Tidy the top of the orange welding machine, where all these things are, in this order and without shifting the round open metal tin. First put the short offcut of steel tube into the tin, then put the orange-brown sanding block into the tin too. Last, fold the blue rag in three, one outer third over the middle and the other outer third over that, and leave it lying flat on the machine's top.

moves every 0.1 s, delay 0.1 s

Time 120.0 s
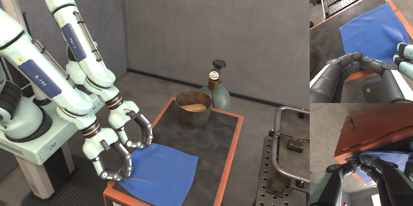C536 R470669374544588481569481570000t500491677i515514677m485508679e394532381 L487661402549585482437521425000t500507673i515495675m485489677e413538461

R505495498501500504500t500506497i500496499m500493497e503496513
R506493498501500504500t500512494i500491497m500488495
R505492498501500503500t500516492i500487496m500485493
R505492498502500503500
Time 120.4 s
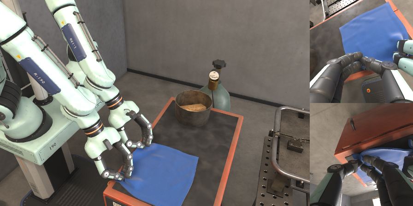C536 R471667374539590482570483569000t500492677i515512677m485507679e394530385 L487661402549585482437521425000t500507673i515495675m485489677e413538461

R505492498502500503500 Lt500493497
R505491498502500504500
R506490497502500505500
R505491498502500505500
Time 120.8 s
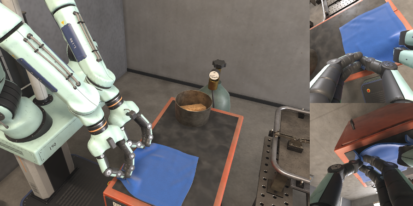C536 R473663373535592485571485569000t500494676i515512678m485502677e392531381 L487661402549585482437521425000t500507673i515495675m485489677e413538461

R503495500
hold
hold
hold
